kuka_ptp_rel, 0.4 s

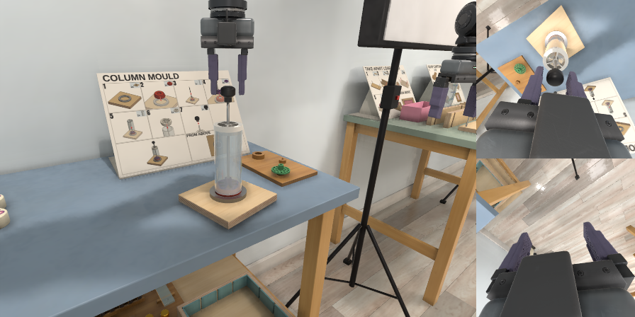R joints -30 8 -18 115 28 -84 -8, 238 -196 190, 0 0 -100, 0 -100 0, 94. L joints 24 81 -72 124 -51 -32 -72, 221 374 257, 0 0 -100, 20 98 0, 43. Torso joints 787. Base. Camera -340 463 320, 92 -18 -35, -19 -98 1

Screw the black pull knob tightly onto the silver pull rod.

L: PTP_REL {A1 -2.25, A2 -0.13, A3 2.42, A4 -0.05, A5 -0.26, A6 -0.20, A7 46.21}
